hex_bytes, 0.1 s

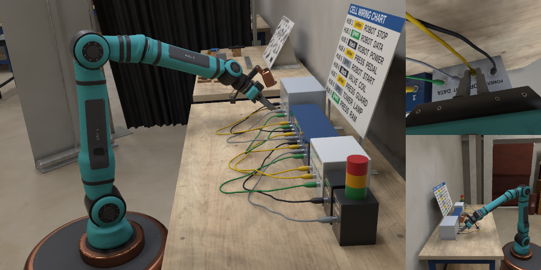R 233 551 1647, 72 69 -1, 2 -1 100, 13. Base. Camera 608, -3 37 93, 100 8 0

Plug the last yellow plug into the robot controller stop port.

7E9800815800800800FF7800800800
